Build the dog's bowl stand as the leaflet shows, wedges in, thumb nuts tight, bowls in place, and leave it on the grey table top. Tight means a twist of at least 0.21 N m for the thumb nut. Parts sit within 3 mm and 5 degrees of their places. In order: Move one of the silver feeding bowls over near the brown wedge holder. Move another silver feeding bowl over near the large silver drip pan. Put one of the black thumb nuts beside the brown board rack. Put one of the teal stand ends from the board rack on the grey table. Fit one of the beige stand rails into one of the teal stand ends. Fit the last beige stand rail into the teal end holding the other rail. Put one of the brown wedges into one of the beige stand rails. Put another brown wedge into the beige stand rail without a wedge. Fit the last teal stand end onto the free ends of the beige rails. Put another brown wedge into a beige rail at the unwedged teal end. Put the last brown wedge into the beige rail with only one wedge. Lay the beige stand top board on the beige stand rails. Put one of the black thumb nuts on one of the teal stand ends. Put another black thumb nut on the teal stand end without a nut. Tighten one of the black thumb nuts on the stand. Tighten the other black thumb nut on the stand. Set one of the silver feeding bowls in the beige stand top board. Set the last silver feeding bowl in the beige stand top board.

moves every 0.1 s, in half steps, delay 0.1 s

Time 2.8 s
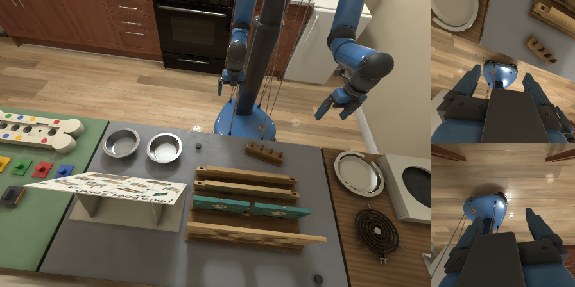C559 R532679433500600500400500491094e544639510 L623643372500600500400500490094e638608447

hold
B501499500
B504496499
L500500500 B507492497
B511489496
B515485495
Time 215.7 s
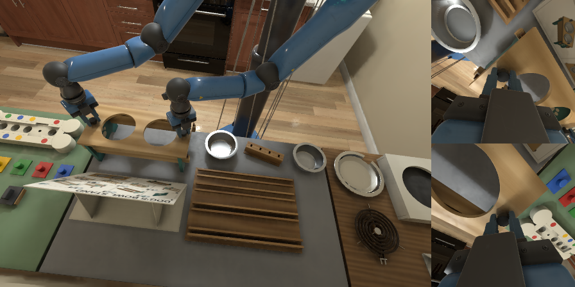C559 R391669372499600500422499437026e457605418 L482669363501600499409501458026e556615391

R503504500501606498500 L496506499499606502500
R504504501501606498500 L496506499500608500500
R504504501501606498500 L496506499500608500500
R504504501501606498500 L496506499499606502500
R504504501501606498500 L496506499499606502500
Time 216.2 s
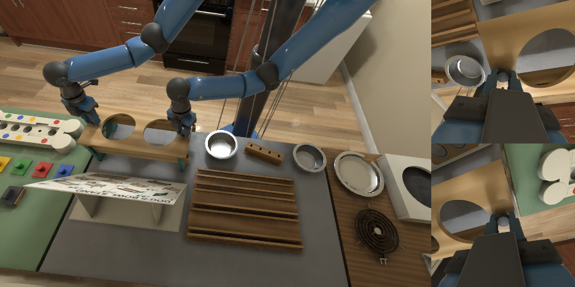C559 R391669372499600500406499533026e456605418 L482669363500600499416501555026e556615391

R506504499501606498500 L496506499500606500500
R506504499501606498500 L494506501500608500500
R504504498501606498500 L494504501499608502500
R504504498501606498500 L494504501499608502500
R504504498501606498500 L493504502499606502500
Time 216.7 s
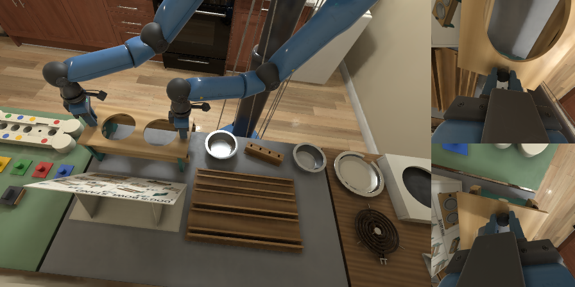C559 R391669372500600500478500598026e456605418 L482669362500600500502500600026e556615391

R504504498501606498500 L493504502499606502500
R503504500501606498500 L495504504499608502500
R503502500501606498500 L495504504499608502500
R503502500500606497500 L495504504500608503500
R504502498500604497500 L495504504500606503500
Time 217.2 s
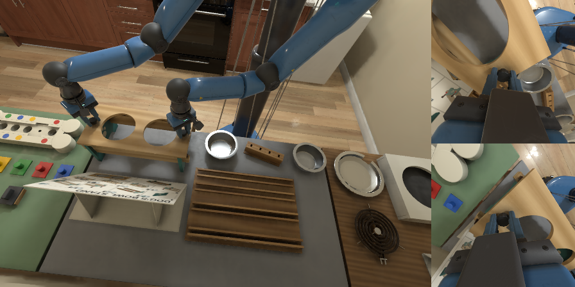C559 R391669372500600500572500570026e456605418 L482669362500600500586500551026e556615391

R504502498501606498500 L495504504500606503500
R504502498501606498500 L495504504500608503500
R504502498500606497500 L498504503500608503500
R504502498500606497500 L498504503500608503500
R504502498500598497500 L498506503502600501500
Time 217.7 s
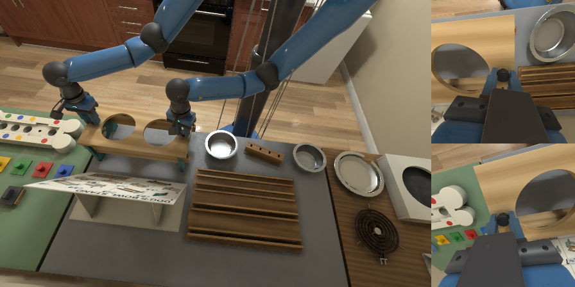C559 R391669372500600500597500476026e456605418 L482669362500600500589500454026e556615391

R504502498500560497500 L499506502502562501500
R504502498500522497500
hold
hold
R504502498500498497515 L499506502500500500514
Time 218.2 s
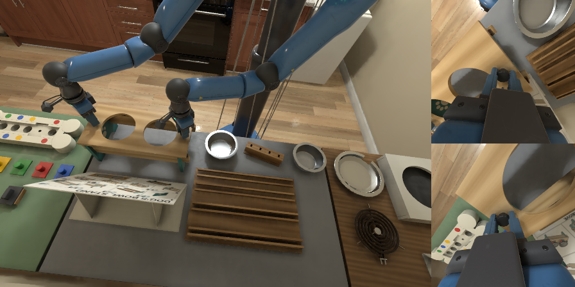C559 R391669372500600500575500434026e456605418 L481669362500600500558500418026e556615391

R504502498500498497510 L499506502500500500510
hold
hold
R500498500500492500500 L499498502499494502500
R502498501500454500500 L500498503499456502500
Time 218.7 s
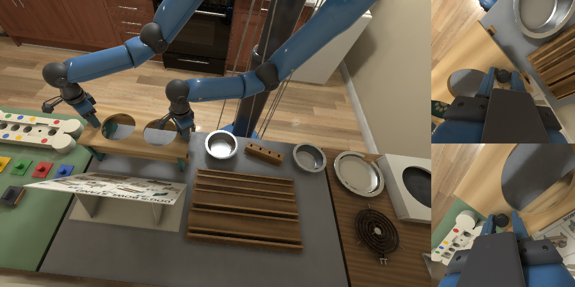C559 R392669372501600500576499435036e456605418 L481670363500600500558500419036e556615391

R502500501500416500500 L503498502502414501500
R502500501498398499500 L502500501502398501500
R500498500498394499500 L501500498500396500500
R500500500500394500500 L500500500500394500500
R500500500500394500500 L500498500500394500500
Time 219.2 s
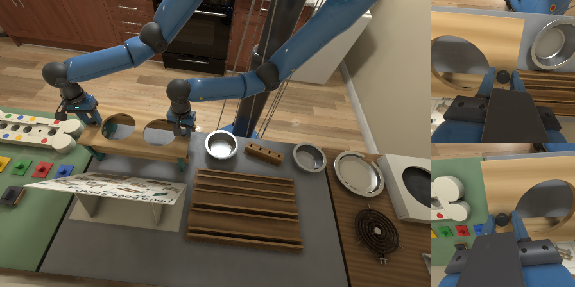C559 R392669372501600500599499513036e456604418 L481670363499600500599501488036e556616391

R502500501498394499500 L500498500500394500500
R502498501498394499500 L499498502500394500500
R500500500500396500500 L499500502502394501500
R500500500500396500500 L500500500502394501500
R500498500498394499500 L501500498500396500500
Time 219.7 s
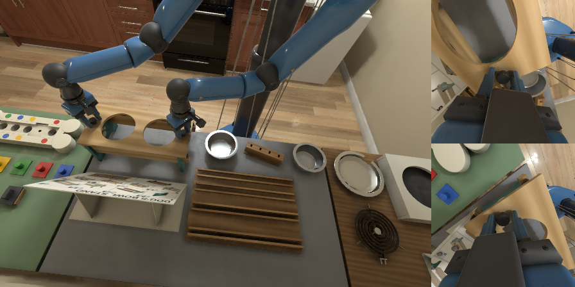C559 R391669372501600501542499591036e456604418 L481669363499600500562501579036e556615392

R500498500498394499500 L501500498500396500500
R500500500500394500500 L500500500500394500500
R501500498500394500500 L500498500500394500500
R501500498500394500500 L500498500500394500500
R500498500500394500500 L500500500502394501500
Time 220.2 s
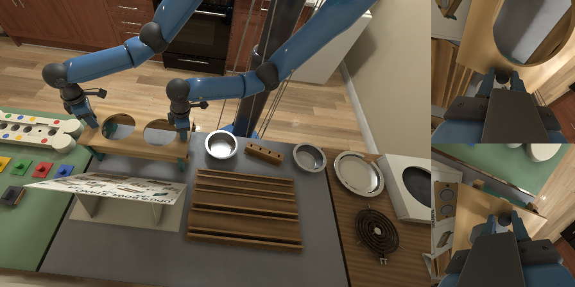C559 R391669372501600501444500583036e456604418 L481669363500600499466501594036e556615392

R502500501498394499500 L502500501502394501500
R500500500498396499500 L503500500500394500500
R500500500500396500500 L500500500500396500500
R500498500500394500500 L500500500500396500500
R502498501500394500500 L502500501500394500500
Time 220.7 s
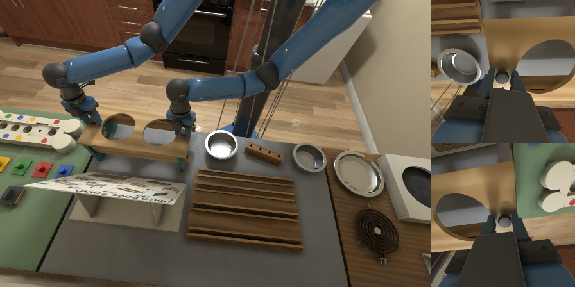C559 R392669371500600501400500497036e456604418 L481670363500600499402500522036e556615391

R500498503498394499500 L502500501500394500500
R500500503498394499500 L502498501500394500500
R499498502499396502500 L502498501499394502500
R500500500499396502500 L500498500499396502500
R500500500500402500500 L500500500502402501500
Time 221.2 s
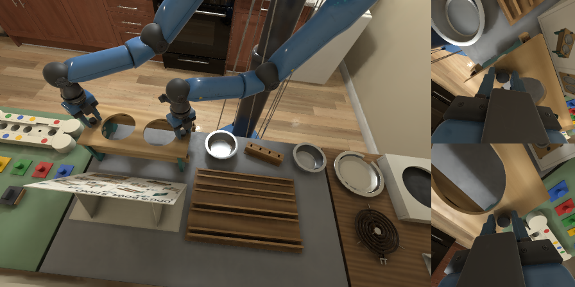C559 R392669372500600500449500414036e457605418 L482670363501600499430500428036e556615392

R500498500500438500500 L500500500502438501500
hold
hold
R500500500500500500500
hold
R502498501
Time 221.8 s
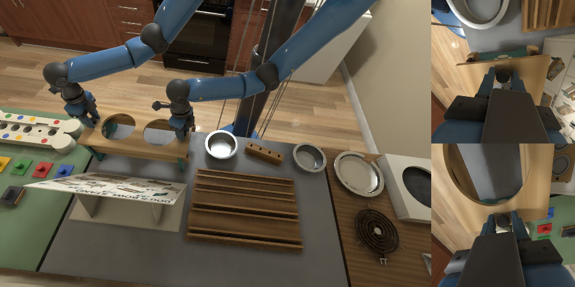C559 R391669372500600500485500401036e456605418 L481670363500600500461500408036e556615391

hold
hold
R497496500 L501498498
R493494502500500500464 L501496498500500500464
hold
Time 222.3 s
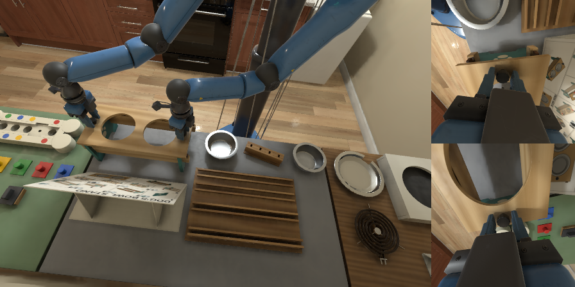C559 R391669372500600500485500401036e456605418 L482669363500600500461500408036e556615391

hold
hold
hold
hold
R502500501500508500500 L500500500500506500500
R503502500500546500500 L500500500500544500500
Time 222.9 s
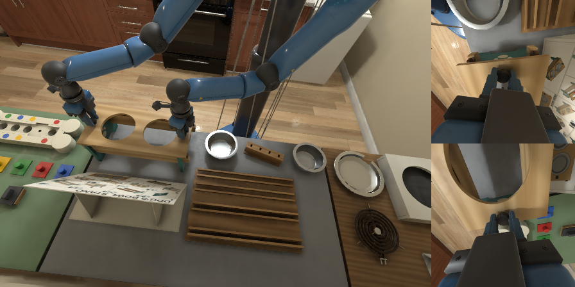C559 R391668372500600500485500401026e456605418 L482669363500600500461500408026e556615391

R503504500500584500500 L499500502500586500500
R504504498500602500500 L497502500500602500500
R504506498498606499500 L494504501499606502500
R504506498498606499500 L494504501499606502500
R504506498498606499500 L494504501499606502500
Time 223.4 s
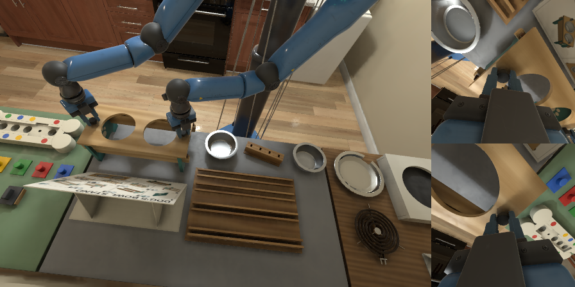C559 R391668372499600500422500437026e456605418 L482669363501600500409500459026e556615391

R505506496500606500500 L494504501499606502500
R505506496500606500500 L494504501502606501500
R502506497498606499500 L493504502502606501500
R502506497498606499500 L493504502500606503500
R502506497498606499500 L493504502500606503500
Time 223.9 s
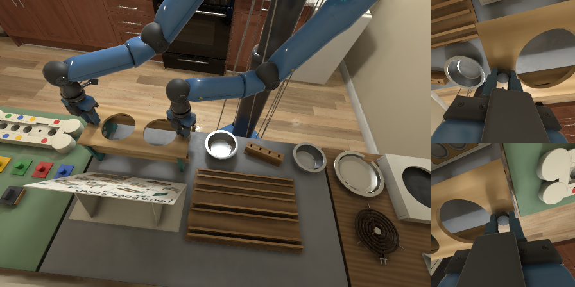C559 R391668372499600500406499533026e456605418 L482669363500600500417501555026e556615391

R502506497500606500500 L495504504500606500500
R504506498500606500500 L496504502500606500500
R504506498498606499500 L496504502500606500500
R504506498500608497500 L496502502500606500500
R503506500500606497500 L495502504499606502500
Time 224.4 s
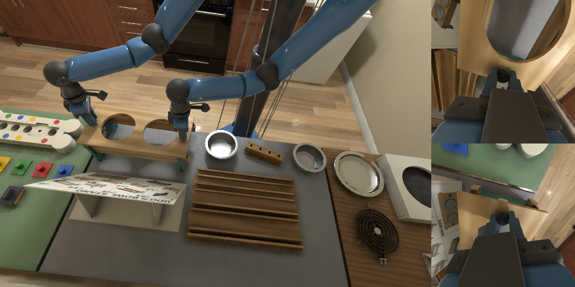C559 R391668372499600500478499598026e457605418 L482669363500600500503500600026e556615391

R503506500498606499500 L496502502499606502500
R503506500498608499500 L496502502499606502500
R503504500498606499500 L496502502499606502500
R503504500498606499500 L494502501499606502500
R503504502500608500500 L494502501500606503500
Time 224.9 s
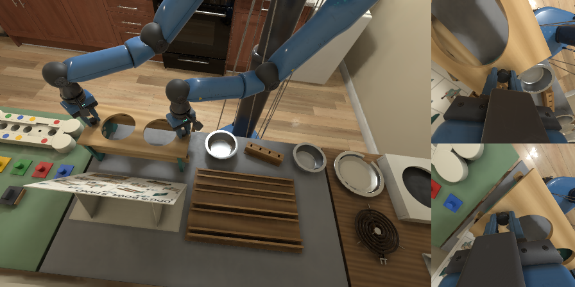C559 R391669372500600501564500577026e456605418 L482669362500600500581500559026e555615391

R503504502500606500500 L496504502500606503500
R504504501500606500500 L496502502500608503500
R504504501500606500500 L496502502500606503500
R504504501500606500500 L496502502500606503500
R504504501500600500500 L496502502500600503500
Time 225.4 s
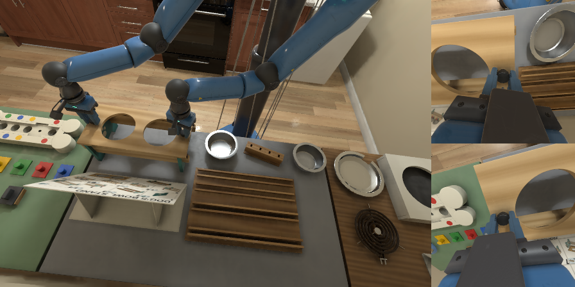C559 R391669372500600500597500477026e456605418 L482669363501600500589499454026e555615391

R504504501500562500500 L496502502500562503500
R507504501501522498500
hold
hold
R506504499500500497515 L494502501499500502514
